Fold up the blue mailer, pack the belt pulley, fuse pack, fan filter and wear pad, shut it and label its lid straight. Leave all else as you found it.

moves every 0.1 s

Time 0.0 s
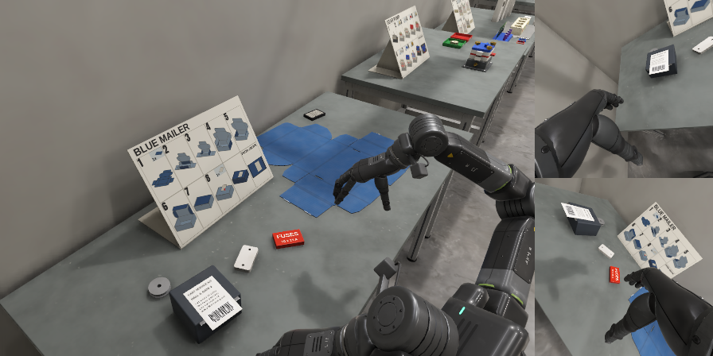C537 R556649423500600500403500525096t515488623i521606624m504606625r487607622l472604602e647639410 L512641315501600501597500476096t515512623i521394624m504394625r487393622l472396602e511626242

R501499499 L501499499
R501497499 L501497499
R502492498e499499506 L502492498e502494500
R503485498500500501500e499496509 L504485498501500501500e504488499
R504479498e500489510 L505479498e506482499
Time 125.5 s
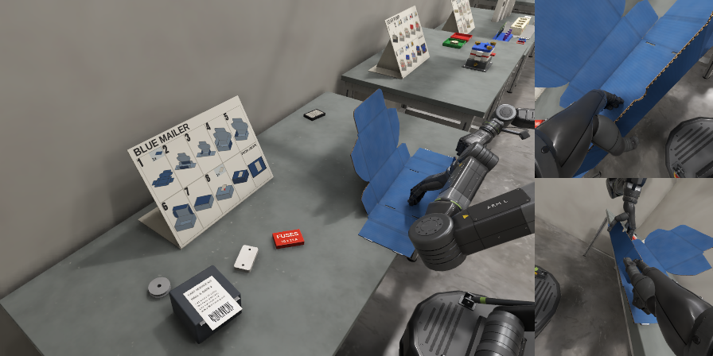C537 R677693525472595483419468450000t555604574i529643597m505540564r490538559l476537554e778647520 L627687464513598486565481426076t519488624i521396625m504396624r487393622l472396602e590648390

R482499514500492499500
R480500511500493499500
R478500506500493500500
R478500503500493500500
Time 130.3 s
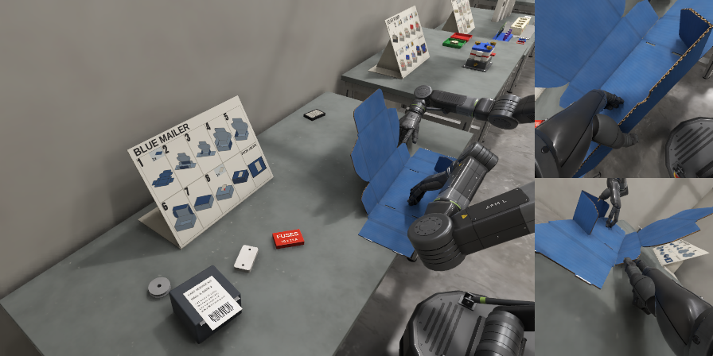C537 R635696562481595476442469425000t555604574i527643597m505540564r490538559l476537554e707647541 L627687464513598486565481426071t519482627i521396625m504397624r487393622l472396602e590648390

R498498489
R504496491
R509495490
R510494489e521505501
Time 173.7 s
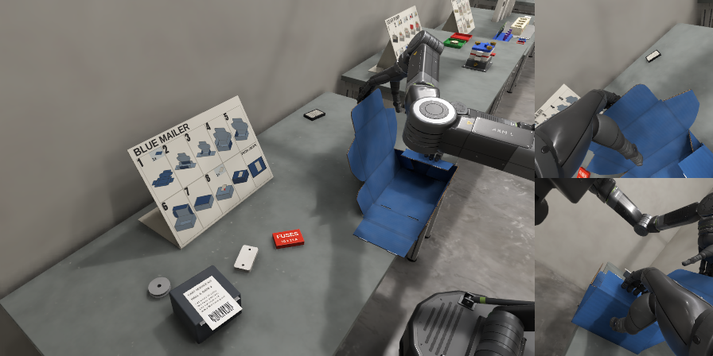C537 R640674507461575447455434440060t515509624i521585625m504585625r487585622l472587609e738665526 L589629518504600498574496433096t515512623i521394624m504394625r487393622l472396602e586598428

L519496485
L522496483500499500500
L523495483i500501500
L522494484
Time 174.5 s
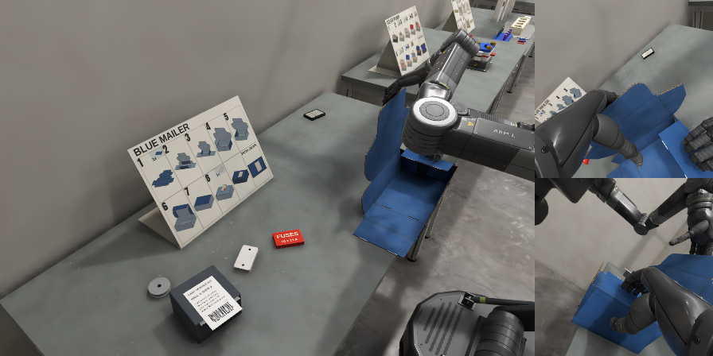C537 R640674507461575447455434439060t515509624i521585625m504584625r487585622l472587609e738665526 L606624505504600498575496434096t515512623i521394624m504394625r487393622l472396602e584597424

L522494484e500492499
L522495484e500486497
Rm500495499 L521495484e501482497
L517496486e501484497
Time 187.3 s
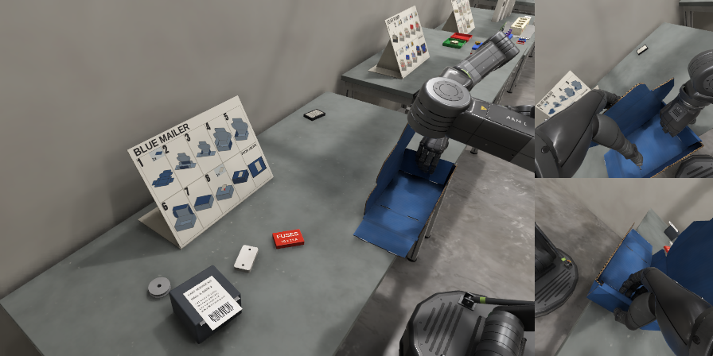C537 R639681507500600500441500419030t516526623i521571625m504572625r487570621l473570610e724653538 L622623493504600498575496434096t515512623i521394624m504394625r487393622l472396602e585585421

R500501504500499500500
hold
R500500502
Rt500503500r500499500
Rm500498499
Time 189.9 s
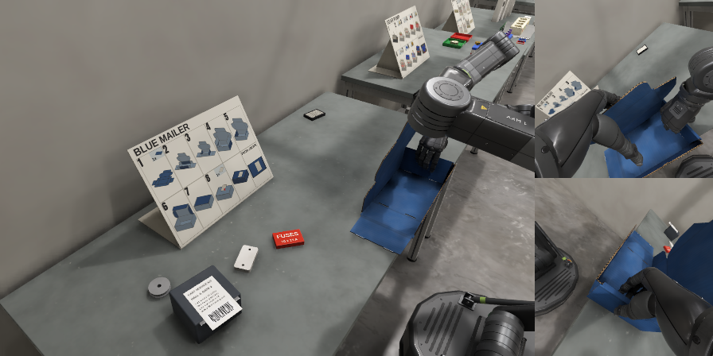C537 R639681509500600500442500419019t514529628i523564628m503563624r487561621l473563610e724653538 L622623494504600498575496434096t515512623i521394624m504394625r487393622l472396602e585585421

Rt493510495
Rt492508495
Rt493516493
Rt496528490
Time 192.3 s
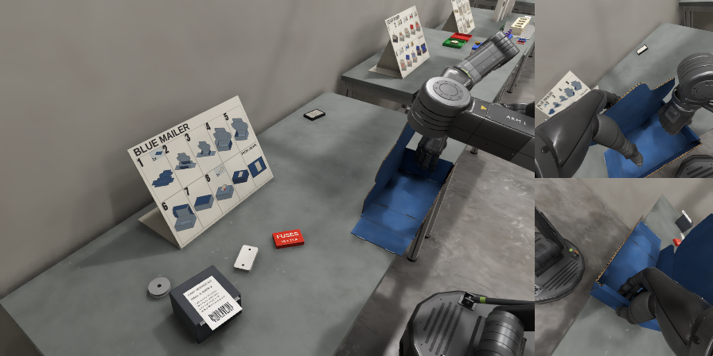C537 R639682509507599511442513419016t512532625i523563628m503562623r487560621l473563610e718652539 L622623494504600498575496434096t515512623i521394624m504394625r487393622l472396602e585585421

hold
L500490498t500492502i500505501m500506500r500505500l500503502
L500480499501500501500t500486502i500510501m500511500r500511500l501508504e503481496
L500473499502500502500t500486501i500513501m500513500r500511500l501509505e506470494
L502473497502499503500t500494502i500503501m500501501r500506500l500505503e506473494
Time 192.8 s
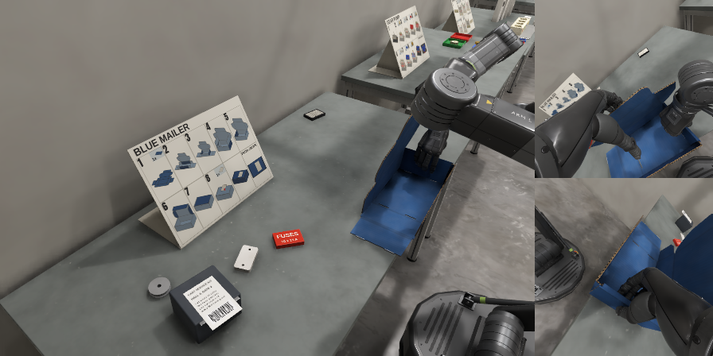C537 R639682509507599511442513419016t512532625i523563628m503562623r487560621l473563610e718652539 L622617494503600499575497434083t515501624i521404625m504404625r488403622l472402606e586579420

L511477489t500485503i500508502m500502501r500504500l500503502e506477495
L521485481500500500500t499486501i500520500m500519500r500519500l500516503e507475494
L525492477499500499500t499492498i500514499m500516499r500513500l500510502e507477494
L525501477499500498500t500505497i500501498m500505499r500503499l500503501e507480494
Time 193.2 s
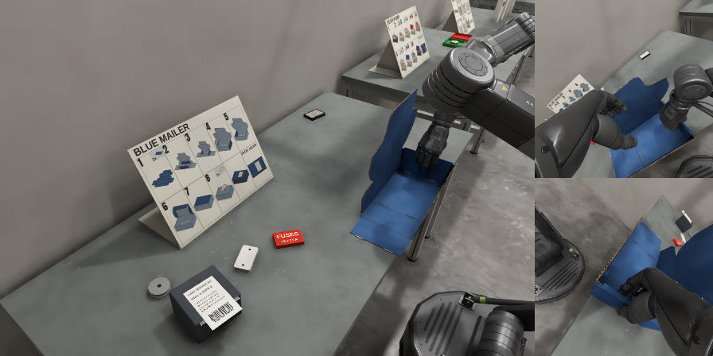C537 R639681509507599511442513419016t512533625i523564628m503563623r487561621l473563610e718652539 L628610488502600500576499435051t515486626i521421626m504418626r488418622l472416610e589569418

L522515479498499497500t500511498i500489499m500491499r500491499l500493499e506487497
R500501499 L518524482498499497500m500491500e503496501
L512532486497499497500l501497499
L508534490498499498500t500502500l500498499
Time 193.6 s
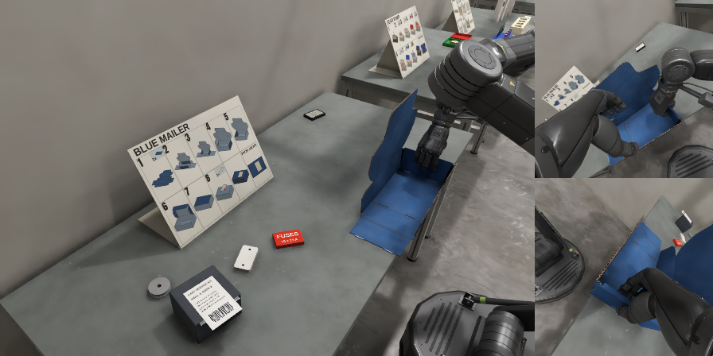C537 R639681509507599511442513419015t512533625i523564628m503563623r487561621l473563610e718653539 L636619481505600497576494436071t515496624i521410625m504410625r488409621l472409609e590567418

L503534493498499498500
L501534493499499498500
L499535493499498498500l500500501
L498535494l500499500
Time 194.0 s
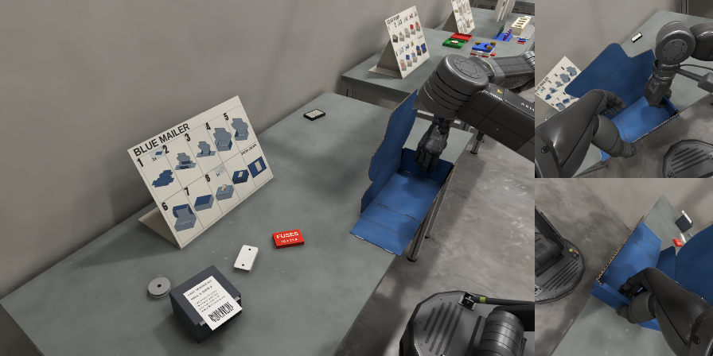C537 R639681509507599511442513419015t512533625i523564628m503563623r487561621l473563610e718653539 L637633478508600495577491437073t515497624i521410625m504409625r488409621l472407608e588574421

L498535495499499499500
L497536495499499499500e496518504
L497536495499498499500
L498536496499498499500
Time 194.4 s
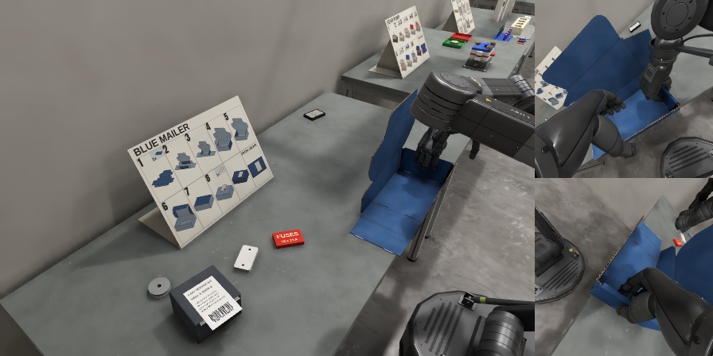C537 R639681509507599511442513419015t512533625i523564628m503563623r487561621l473563610e718653539 L636648477509599494578489439073t515497624i521410625m504409625r488409621l472407608e586582423

L499536497l500501500
L499536497500499499500
L499536497
L499536498500499500500
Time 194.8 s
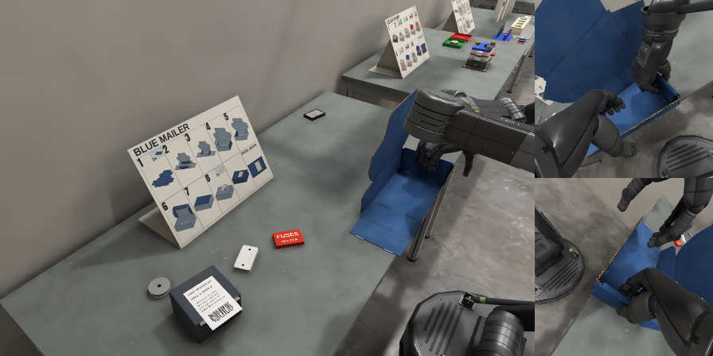C537 R639681509507599511442513419015t512533625i523564628m503563623r487561621l473563610e718653539 L636663476511599493579487440073t515497624i521410625m504409625r488409621l472408608e585592425

L499536499
L499535499500499500500
L499528499501499500500
L499520499
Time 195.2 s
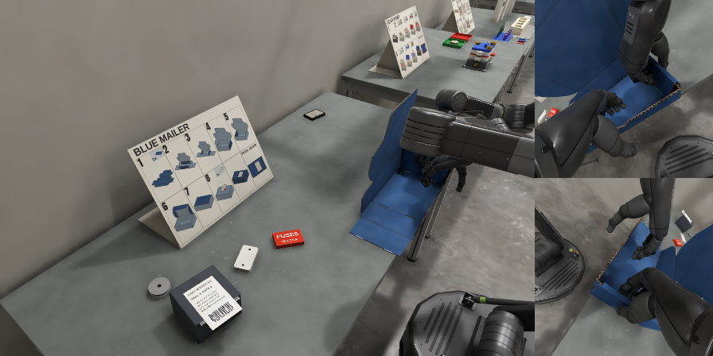C537 R639681509507599511442513419015t512533625i523564628m503563623r487561621l473563610e718653539 L635677476511599493580487441073t515497624i521410625m504409625r488409621l472408608e585602427

L500511499
L500504499
hold
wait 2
L499499500t500498500i500504500m500503500r500504500l500507501
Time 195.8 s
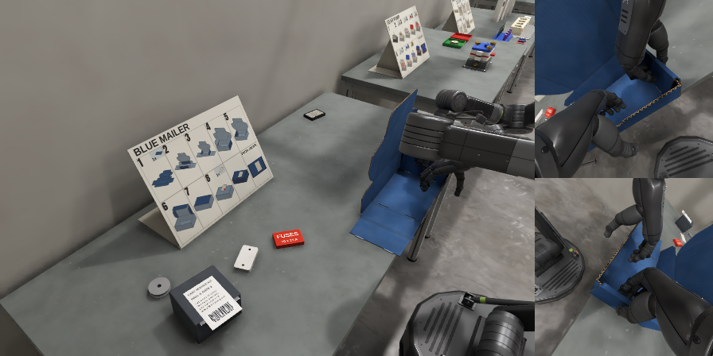C537 R639681509507599511442513419015t512533625i523564628m503563623r487561621l473563610e718653539 L635680476510599494580488441073t515497624i521410625m504409625r488409621l472408608e585604427

Lt500495500i500506500m500505500r500506500l500509501
L499499500m500505500l500509501
Lt500495500i500506500m500505500r500506500l500507500
Lt500496500i500506500m500505500r500505500l500506500
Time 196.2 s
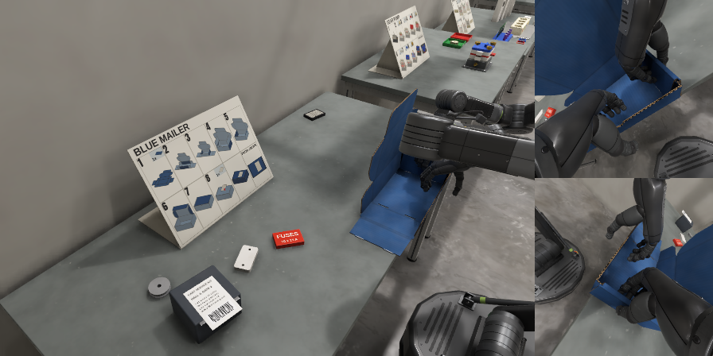C537 R639681509507599511442513419015t512533625i523564628m503563623r487561621l473563610e718653539 L635680476510599494580488441062t515493624i521416625m504415625r488415621l472418609e585604427

Lt500496500m500505500r500505500l500506500
Lt500496500i500505500m500505500r500505500l500506500
Lt500496500i500505500m500505500r500505500l500506500
Lt500496500i500505500m500505500r500505500l500506500
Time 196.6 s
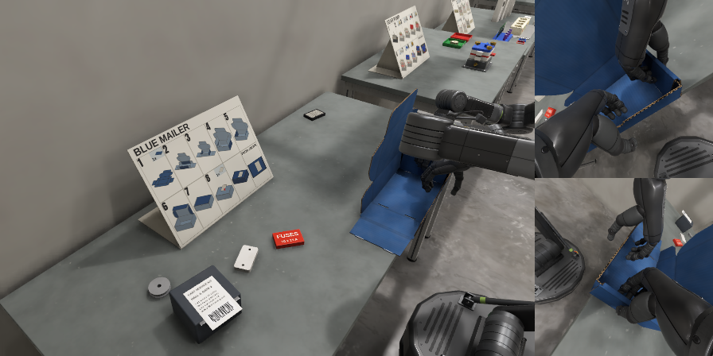C537 R639681509507599511442513419015t512533625i523564628m503563623r487561621l473563610e718653539 L635680476510599494580488441051t515488624i521423625m504421625r488422621l472426609e585604427

Lt500495500i500505500m500505500r500504500l500506500
Lt500495500i500505500m500505500r500504500l500505500
Lt500495500i500505500m500505500r500504500l500505500
Lt500495500i500505500m500505500r500504500l500505500
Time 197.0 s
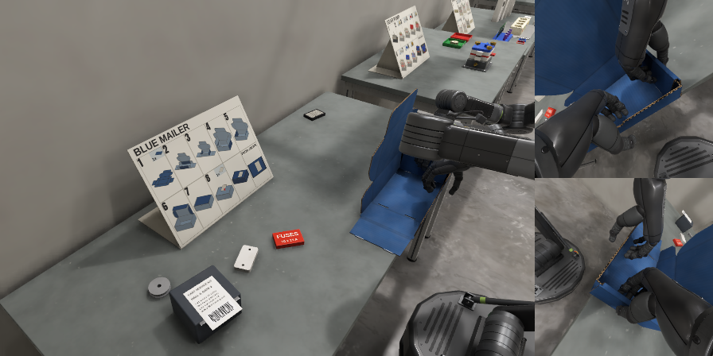C537 R639681509507599511442513419015t512533625i523564628m503563623r487561621l473563610e718653539 L635680476510599494580488441039t515482624i521429625m504427625r488427621l472433609e585604427

Lt500495500i500505500m500505500r500504500l501505500
Lt500495500i500505500m500505500r500504500l501505500
Lt500495500i500505500m500505500r500504500l500505500
Lt500495500i500505500m500505500r500504500l500504500
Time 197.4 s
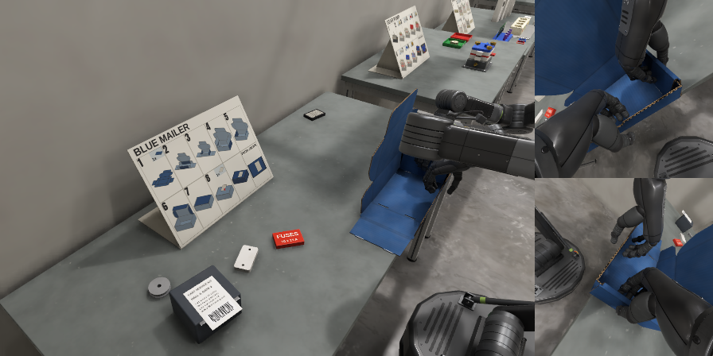C537 R639681509507599511442513419015t512533625i523564628m503563623r487561621l473563610e718653539 L635680476510599494580488441028t515477625i521435625m504433625r488432621l473439609e585604427

Lt500495500i500505500m500505500r500504500l500504500
Lt500495500i500505500m500505500r500504500l500504500
Lt500494500i500505500m500505500r500504500l500504500
Lt500494500i500505500m500505500r500504500l500505500
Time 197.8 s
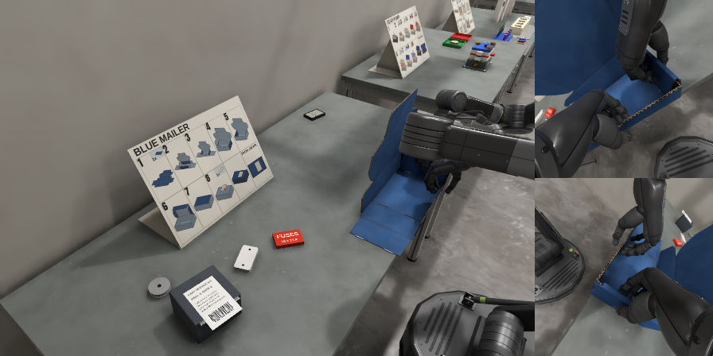C537 R639681509507599511442513419015t512533625i523564628m503563623r487561621l473563610e718653539 L635680476510599494580488441016t515471625i521441625m504439625r488437621l472444609e585604427

Lt500494500i500505500m500505500r500504500
L499499500t500494500i500505500m500505500r500504500
Lt500494500i500505500m500505500r500504500
L498499501t500494500i500505500m500505500r500504500
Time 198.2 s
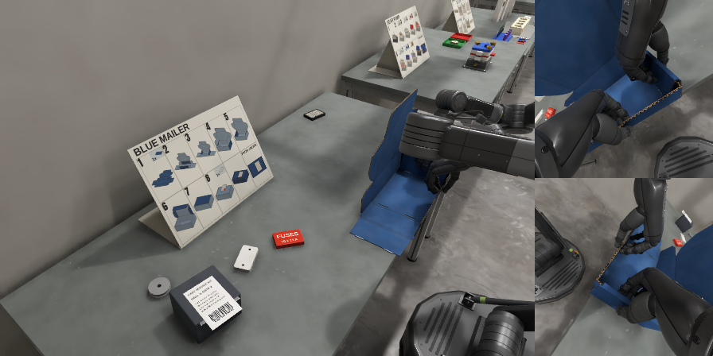C537 R639681509507599511442513419015t512533625i523564628m503563623r487561621l473563610e718653539 L635680477510599494580488441003t515464625i521446626m504445625r488442621l472447609e585604427

L498499500t500494500i500501500m500504500r500504500
L498499500t501491497i500505498m500502499r500508500l500503500
L498500500t502477490i499511494m500504497r500508500
L497500501t504466482i498516492m500507495
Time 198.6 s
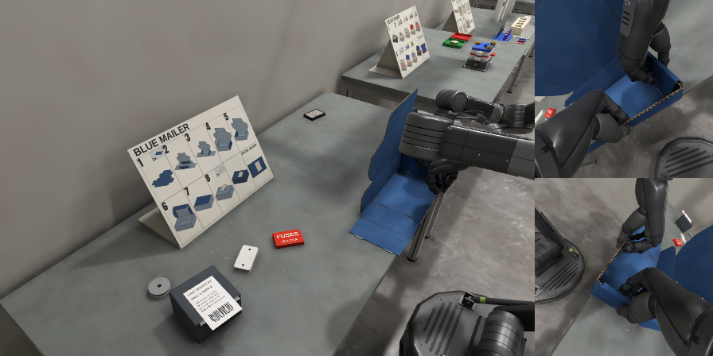C537 R639681509507599511442513419015t512533625i523564628m503563624r487561621l473563610e718653539 L634680477510599494580488441000t515463625i521449626m504448625r487449622l472449609e585604426

Lt505464481i498517491r501504498
L498499501t505464481m501507496r501505497l500501500
Li495517492m501507497
L499498501500499500500t505465482r501504498
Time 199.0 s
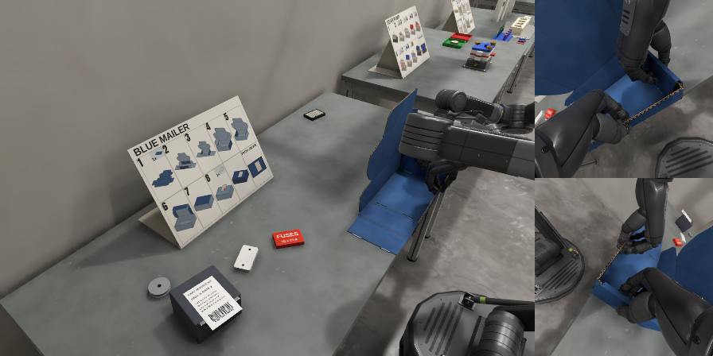C537 R638681509507599511442513420015t512534625i523565628m503563624r487561621l473563610e718653539 L634680477510599494580488441000t515462624i522450625m505449624r487449621l472451609e585604426

hold
Ll501501500
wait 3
R501502498
R501503498
R501505498
R501506498
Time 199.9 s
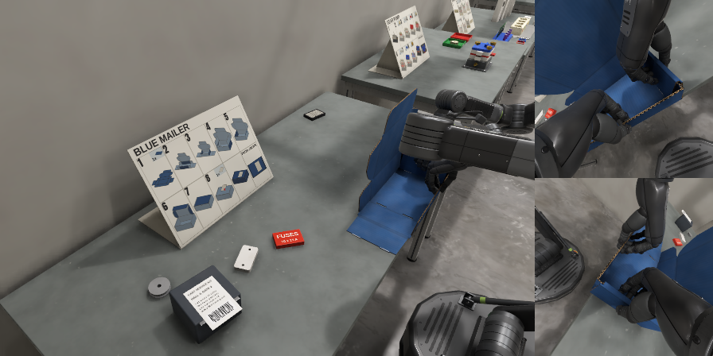C537 R638682509507599511442513420015t512534625i523564628m503563623r487561621l473563610e718653539 L634680477510599493580488441000t515462624i520450625m504448625r488449622l472451609e585604426

R501508498
R501510498
R501511498t499508498
R501513499500500498500t500513497
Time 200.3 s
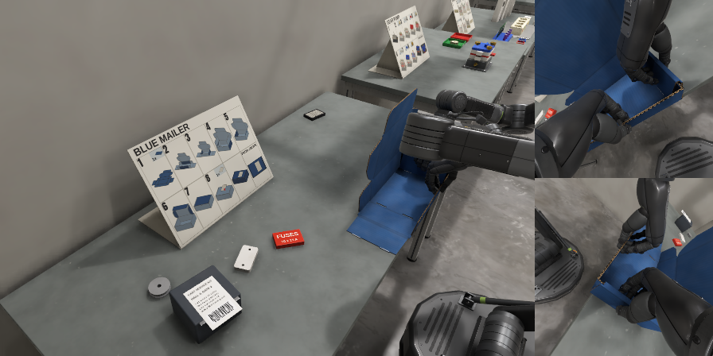C537 R638682509506599512442513420015t512533625i523564628m503562623r487560621l473563610e718653539 L634680477510599493580488441000t515462624i520449625m504448625r488449622l472451609e585604426

R501515499t502519495
R502514501t504528492
R503513501t506536487
R503514501t507539485
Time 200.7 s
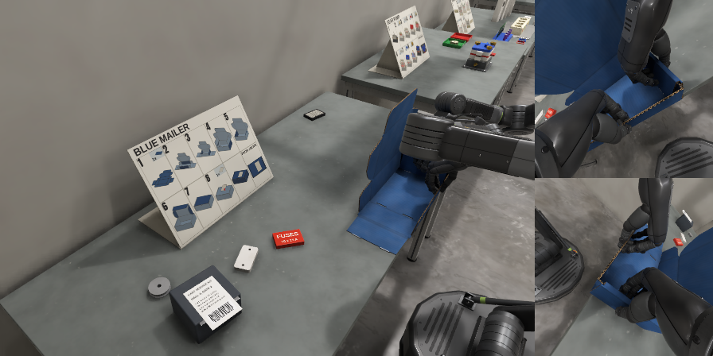C537 R638683508506599511442513420015t512531626i523562627m503560622r487558621l473563610e718653539 L634680477510599494580488441000t515462624i520449625m504448625r488448622l472451609e585604426

R502516500 Lt507465482m500506497l501502499
R502517500
R502518499
R502518499
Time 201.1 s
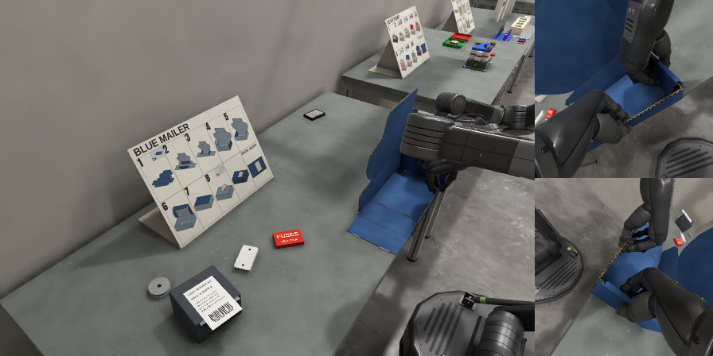C537 R638684509506599512442513420014t512532626i523563628m503561622r487559620l473563610e719653539 L634680477510599494580488441000t515462624i520449625m504448625r488448622l472451609e585604426

hold
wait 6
R502513499
R502511500
R502510500
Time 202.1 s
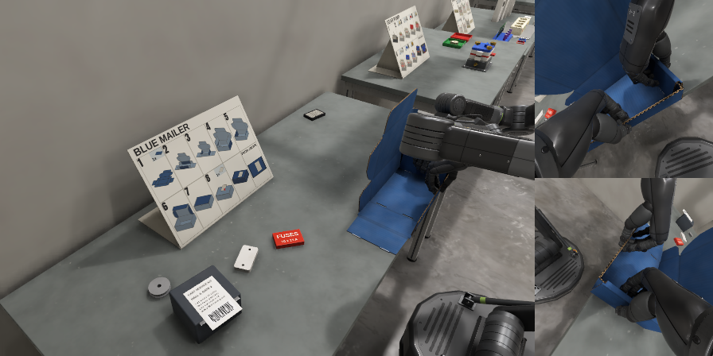C537 R638684509506599512442513420015t513532626i523563628m503561622r487559621l473563610e719654539 L634680477510599494580488441000t515462624i520449625m504448625r488448622l472451609e585604426

R502508500
R502508499
Rt500508498
Rt501514495
Rt503519493
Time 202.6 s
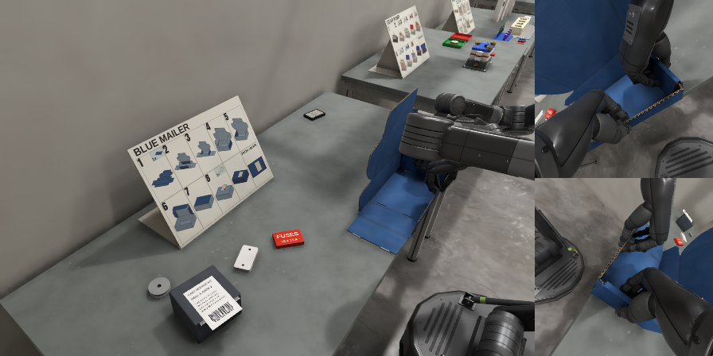C537 R638684508507599511442513420016t512530626i523562627m503560622r487559621l473563610e718654539 L634680477510599494580488441000t515462624i520449625m504448625r488449622l472451609e585604426

Rt504525491
Rt505531489
Rt507537485 L499499501
L498499501
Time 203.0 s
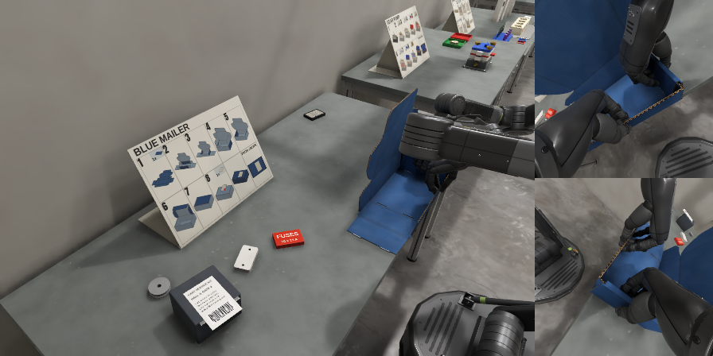C537 R638684509507599511442513420014t513532625i523562627m503560622r487559621l473563610e718654539 L634680477510599494580488441000t515462624i520449625m504448625r488449622l472451609e585604426

L498499502
L497499502i499517492m501505498l500502499
L497499503
L496499503
L496499504
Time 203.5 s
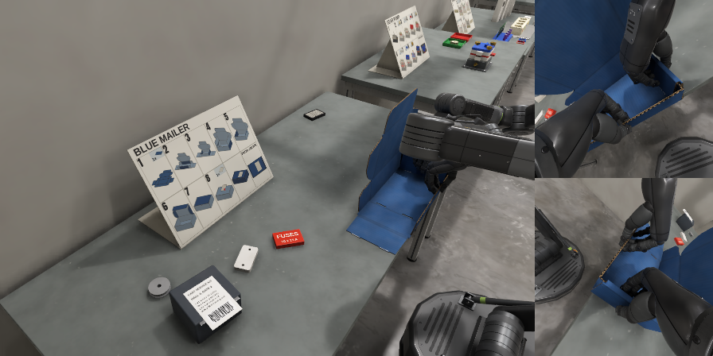C537 R638684509507599512442513420014t513533625i523563628m503561622r487559621l473563610e719654539 L633680477510599493580488441000t515462624i520450625m505449625r488449621l471452609e585604426

L495499504
hold
L496498504
L496498504
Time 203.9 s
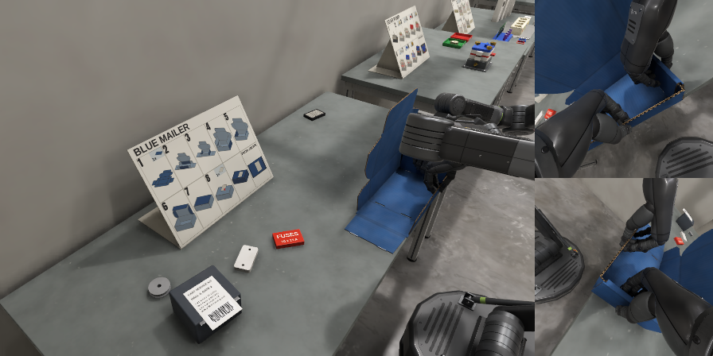C537 R638684509507599512442513420014t513533625i523563628m503561623r487559621l473563610e719654539 L633680477510599493580488441000t515462625i520450625m505449625r488449621l471451609e585604426

R502507498
Lt508464481i499515493
hold
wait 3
Lt506472487i498508496m500503498
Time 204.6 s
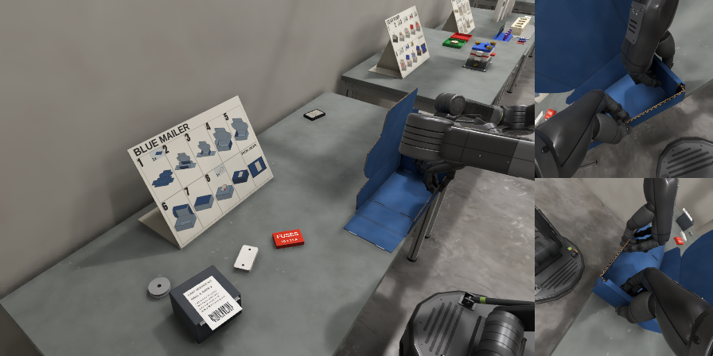C537 R638684509507599512442513420014t513533625i523563628m503561623r487559621l473563610e719653539 L632680477510599493580488441000t515463625i522451625m505449625r488449621l472451609e585604425

Lt503487497i500487503m499495501r499499500l500501500
Lt503525503i501457501m498460503r497476503l496491502
Lt503559492i502428488m499431492r497446498l492465501
Lt501569482i499434480m500432483r499430486l495436486
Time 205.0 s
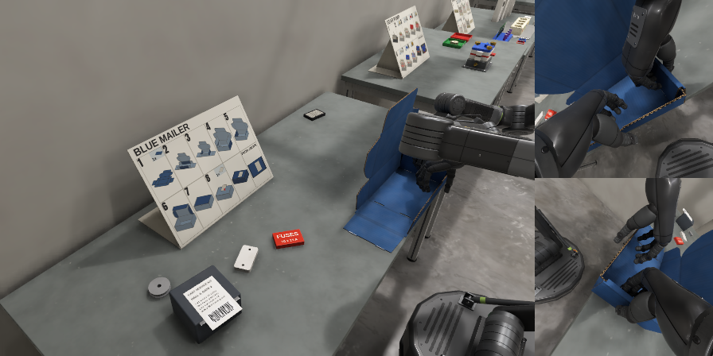C537 R638684509507599511442513420014t513534625i523564628m503561623r487559621l473563610e719653539 L632679479510599494580488442085t518498626i524397623m503399625r485413624l465431612e585604425

Lt498546484i497460481m501459482r501444480l500436475
L500500499t496523485r503469483l505461477
Lt499508493i499495496m500494495r502489492l502484485
Lt500506495l503494493
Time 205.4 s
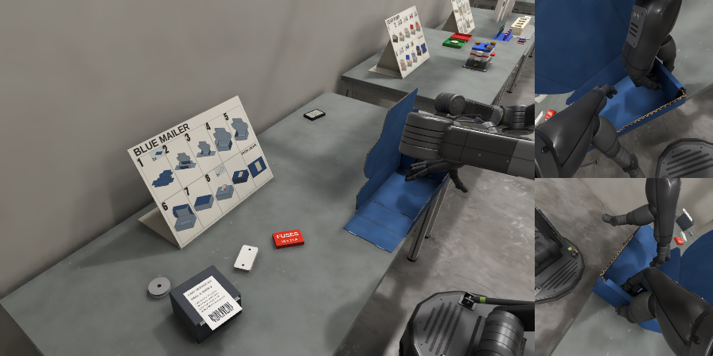C537 R638684509507599511442513420014t513534625i523564628m503561623r487559621l473563610e719653539 L632679479510599494580488442096t515534608i521371608m504371609r487370605l468379589e585604426

Lr500499499l501495494
Lm500499499l501497496
Ll500498498
hold
hold
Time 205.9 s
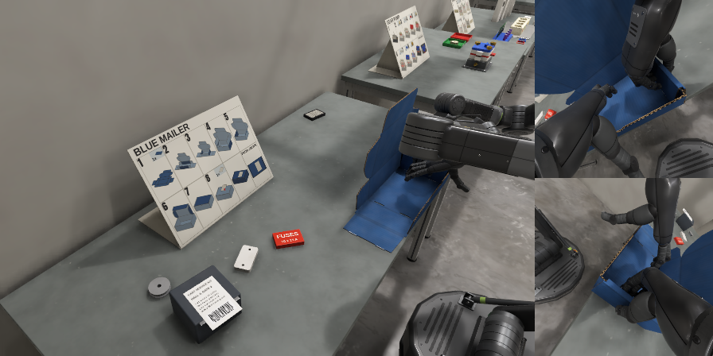C537 R638684509507599511442513420014t513534625i523564628m503561623r487559621l473563610e719653539 L632679479510599493580488442096t515537606i521371607m504370608r487369604l469375584e585604426

L494500496501500501500
L488501492502500502500
L481502486503500503500
L476502483503500504500
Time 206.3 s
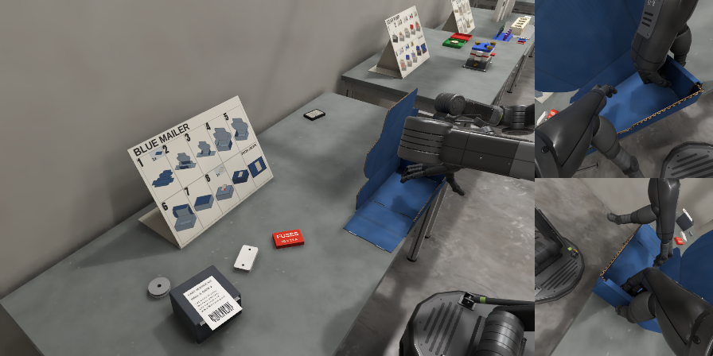C537 R638684509507599511442513420014t513534625i523564628m503561623r487559621l473563610e719653539 L626680475507600496581492441096t515537606i521370607m504370608r487369604l469375583e583604421

L473501481503500505500e489495473
L473501481504500505500e490494472
L474500481504500505500e491495471
L474500480503500505500e492496469
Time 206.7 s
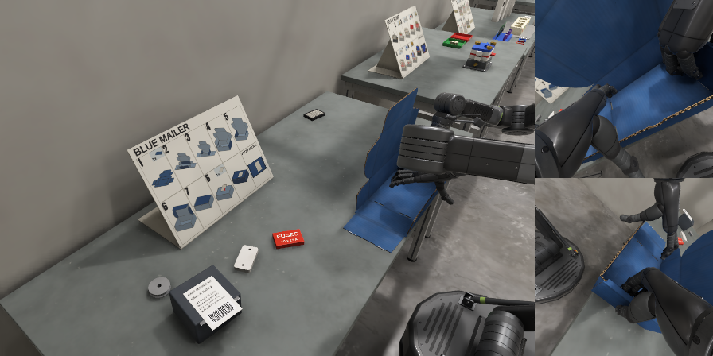C537 R638684509507599511442513420014t513534625i523564628m503561623r487559621l473563610e719653539 L615681468500600501581500441096t515537606i521370607m504370608r487369604l469375583e578602410

L474498480503499505500e493496469
L473498480504498505500e494495468
L473497480504498505500
L473496479503498505500
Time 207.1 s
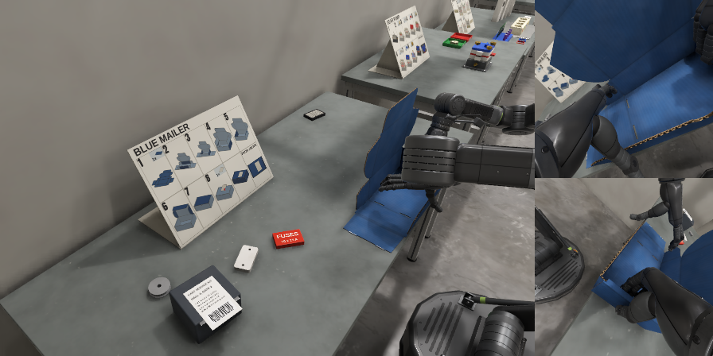C537 R638684509507599511442513420014t513534625i523564628m503561623r487559621l473563610e719653539 L606680462494600506582508443096t515537606i521370607m504370608r487369604l469375583e576600397

L473496479503498505500e498505457
L474496479503498505500e500509455
L478497482503498504500e502511459
L484498488502499503500e503511470
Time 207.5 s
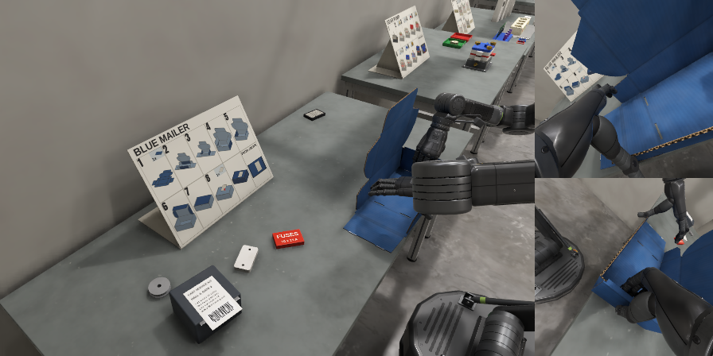C537 R638684509507599512442513420014t514534625i523564628m503561623r487559621l473563610e719653538 L594678453488599510582516446096t515537606i521370607m504370608r487369604l469375583e576603380

L487498497e502507483
L489500503e501502494
L487499509e500497502
L485499512t499499500
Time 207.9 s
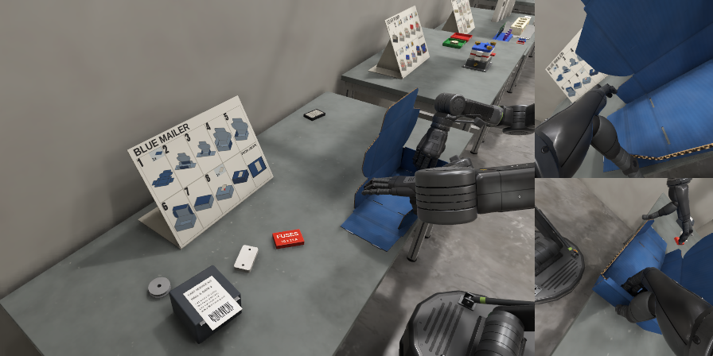C537 R638685509507599511442513420013t514535625i523564628m503561623r487559621l473563610e719653538 L590678455487599510582517446096t515537606i521370607m504370608r487369604l469375583e576604376

L486500513
L487500511t500499500
L490500508
L492500506
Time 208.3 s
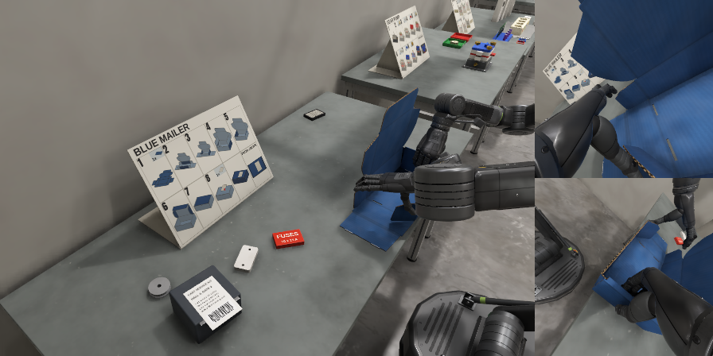C537 R638685509507599511442513420013t514535625i523564628m503561623r487559621l473563610e719653538 L585678459487599510582517446096t514537605i521370607m504370608r487369604l469375583e576603377

L496501504499500498500t501499501
L498503503498501496500
L500504502496501495500
L500505502495501494500t501499501
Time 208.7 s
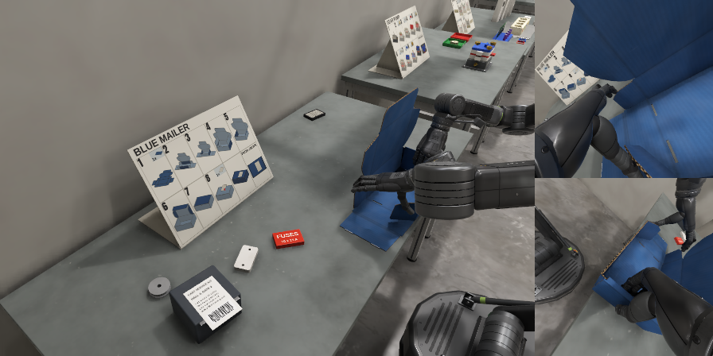C537 R638685509507599511442513420013t514535625i523564628m503561623r487559621l473563610e719653538 L584680459492599507582510444096t515537606i521370607m504370608r487369604l469375583e576602378

L501506502495501493500
L502507501496502493500t501499501e500494504
L508507498496502494500i501505504
L514508495497503496500i502507506
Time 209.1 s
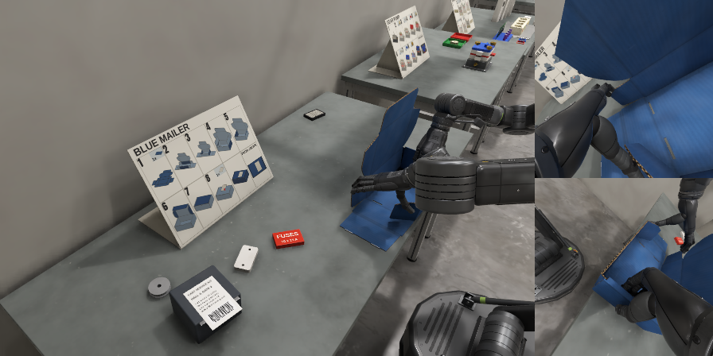C537 R638685509507599512442513420013t514535625i523564628m503561623r487559621l473563610e719653538 L585680459498600503582504443096t515536606i519363601m502366606r487369604l469375583e576600379

L517508496497503496500i503509507m501503502
L517509500497504496500i504512509m503505503
L516509506i504514510m504506504
L515509508t502500500i505516512m505507505
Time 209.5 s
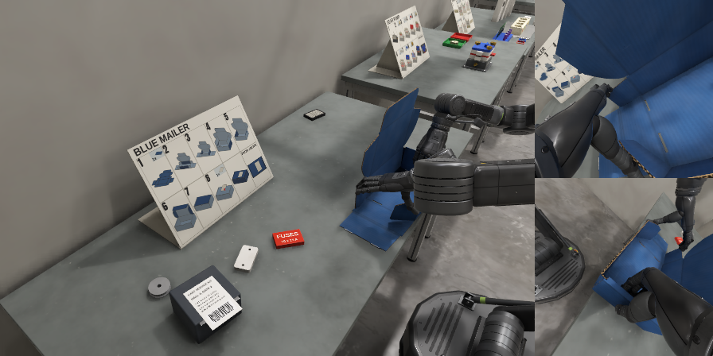C537 R638685509507599512442514420013t515534625i524564628m503561623r487559621l473563610e719653538 L588680460497600504582505443096t514536606i514363600m499366605r487369604l469375583e576601380

Rt499506499 L513509507496505495500i509517512m505507505
Rt499510498 Li511518513m506508505r501500500
Rt499515496 Li511519514m509508506
Rt500526492m501495498 Li508520514m509508506
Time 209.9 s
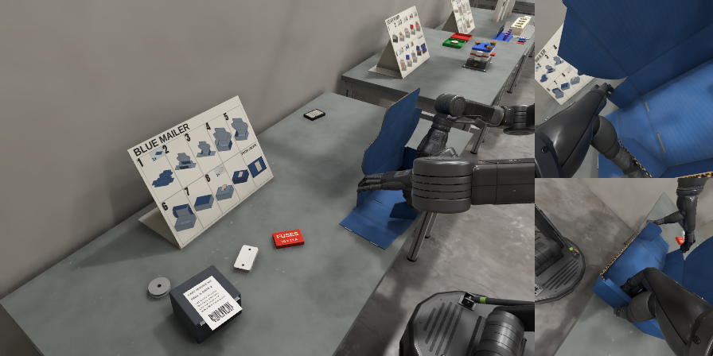C537 R639685508508599512442514420014t515530627i523561627m503557622r487558620l473563610e719653538 L589680461496600505582506443096t515536606i518365602m500368607r487370604l469375583e576602381

Rt502533488m501494497 Li508521514m508508505
Rt502537486 Lt501500500i509522514m508508505
Li509523514m509508504
Li509523514
